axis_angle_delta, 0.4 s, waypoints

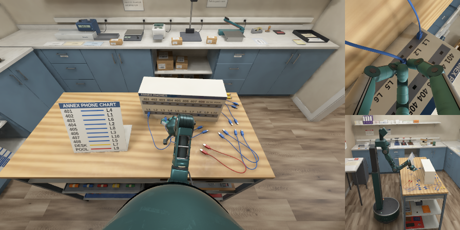R 583 31 111, 75 43 -50, 43 25 87, 9, tips 0 -9 152, 15 9 155, 10 -6 133. Base. Head 0 50. Camera 107 0 731, 64 0 -77, 0 -100 0

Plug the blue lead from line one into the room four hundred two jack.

position: 0.1 1.7 0.9; rotation: 1.00 -0.03 0.00 15.4; gripper: 0.0; thumb: 0.0 1.7 -0.9; index: -1.8 -1.0 -1.0; middle: 0.0 0.0 0.1
base: 0.0 0.0 0.0
head: 0.5 0.0
